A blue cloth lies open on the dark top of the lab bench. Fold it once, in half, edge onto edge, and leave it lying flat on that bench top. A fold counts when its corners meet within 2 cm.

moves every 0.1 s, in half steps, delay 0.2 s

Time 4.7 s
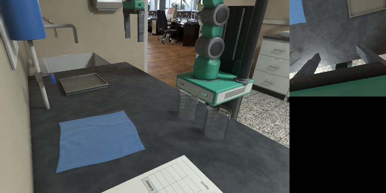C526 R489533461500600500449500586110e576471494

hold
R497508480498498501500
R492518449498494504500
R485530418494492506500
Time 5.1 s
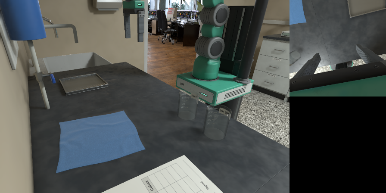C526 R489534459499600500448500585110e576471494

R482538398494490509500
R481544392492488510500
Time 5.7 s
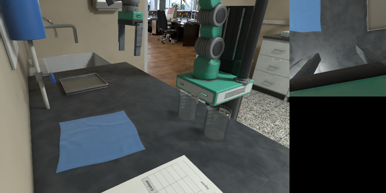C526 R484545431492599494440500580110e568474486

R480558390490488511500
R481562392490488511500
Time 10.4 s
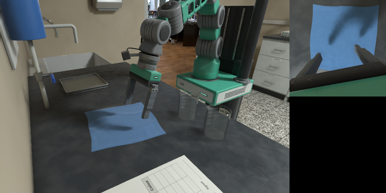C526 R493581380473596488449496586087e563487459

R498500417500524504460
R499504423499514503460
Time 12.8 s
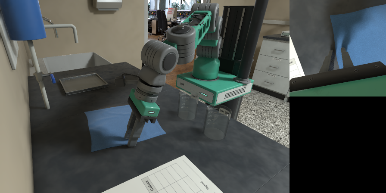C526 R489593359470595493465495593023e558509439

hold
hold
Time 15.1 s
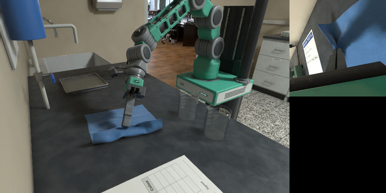C526 R484588374484569429473566570002e551490473

R481498549
R491498527506498501500
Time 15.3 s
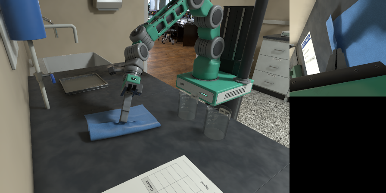C526 R481588382484572432473563573002e551489475

hold
hold
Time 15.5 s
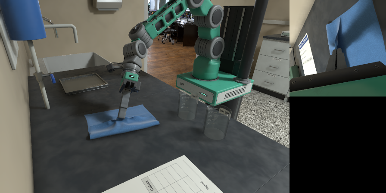C526 R480588384484572433472562573002e551488476

hold
hold
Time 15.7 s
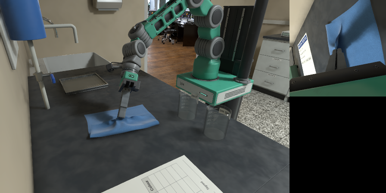C526 R480588384484572433472562573002e551488476

R490496522509500504500
R482492547518500506500
R474490568522500505500
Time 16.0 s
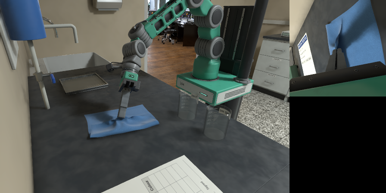C526 R480588384484573433472561574002e551488477

R471494574522498505500
R472498573519498505500
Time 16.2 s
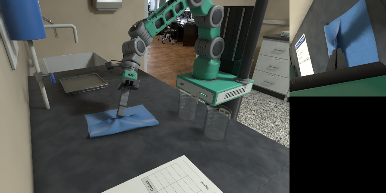C526 R478587390482576438470556577002e553486478

R474500565517500504500
R483510548518500503500
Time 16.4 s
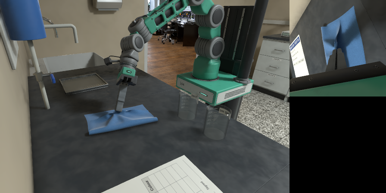C526 R474586399481581444469549581002e553485480

R491520527519500505500
R496524509519500505500
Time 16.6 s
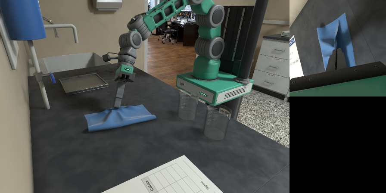C526 R473586403480583447468546583002e553485481

R498520501517500504500
R500512500
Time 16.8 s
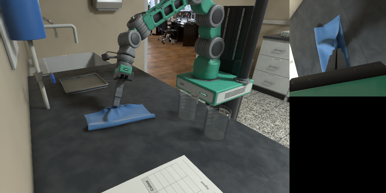C526 R472589405479586453468540586002e554485480

hold
hold
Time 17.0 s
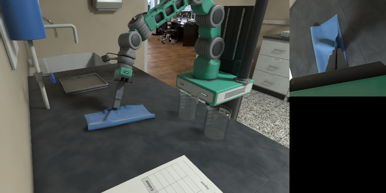C526 R472591405479588457467535588002e553485479

hold
hold
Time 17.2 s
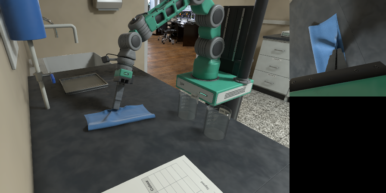C526 R472591405479588458467534588002e554485479

R500500500500500500518
hold
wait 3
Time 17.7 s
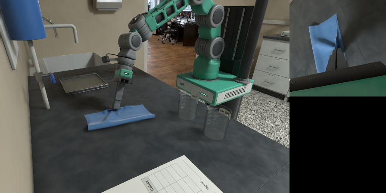C526 R472591405479588457467535588002e554485479

hold
hold
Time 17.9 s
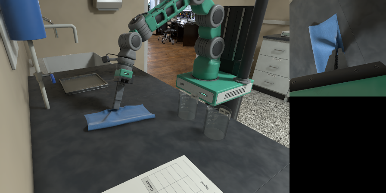C526 R472591405479588457467534588018e554485479

hold
R499490503503500501500
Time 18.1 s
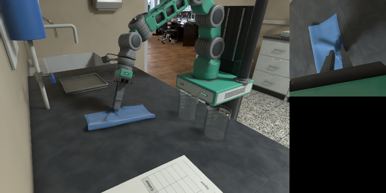C526 R472591405479588458467534588020e554485479

R500472507506500501500
R503450512508500502500
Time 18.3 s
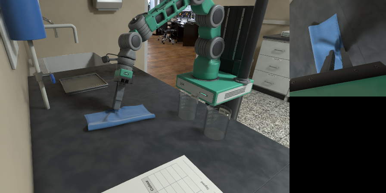C526 R472590406478588458467534588020e554485479

R510434517511498503500
R519422516513498502500
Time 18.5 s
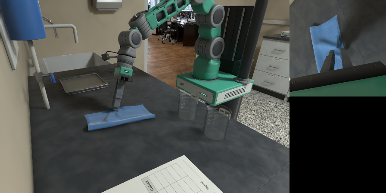C526 R472586407478589460467532589020e556483480

R528414515515498502500
R533414512517500501500
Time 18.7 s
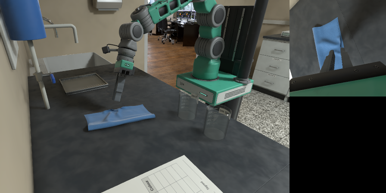C526 R474579408477590463466528590020e560481481

R535418511517500501500
R535426507514500501500
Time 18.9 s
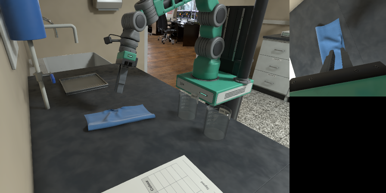C526 R478568410476592469466522591020e564478483

R532434506513500502500
R526450505510500501500
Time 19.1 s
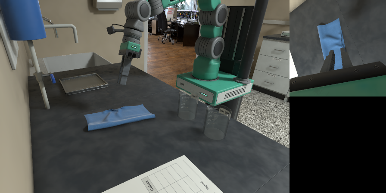C526 R480563410476593472465518592020e568476484

R515474502
hold
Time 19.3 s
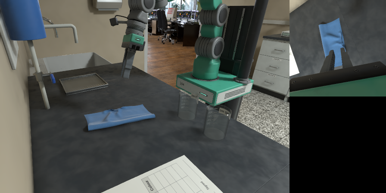C526 R483556411475594476465515593020e571475485

hold
hold
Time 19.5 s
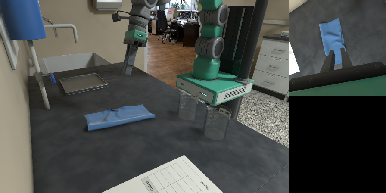C526 R484556411475594476465514593020e571475485

hold
hold
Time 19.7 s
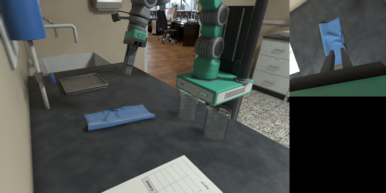C526 R484556411475594476465514593020e571475485

hold
hold
